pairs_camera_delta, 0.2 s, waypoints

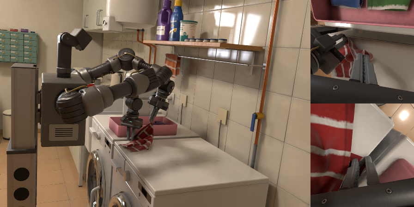R -139 194 1702, -11 95 29, -94 -20 27, 14. L -21 86 1726, -40 92 5, 89 37 26, 2. Base. Camera 1375, 8 -98 -18

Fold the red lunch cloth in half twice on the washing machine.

R: position x=+2 y=+1 z=-2 rotation rx=+0.0 ry=-0.5 rz=+3.0 grip=+1 | L: position x=+0 y=+0 z=+0 rotation rx=+0.0 ry=+0.0 rz=+0.1 grip=-2 | base forward=+0 left=+0 turn_left=+0.0
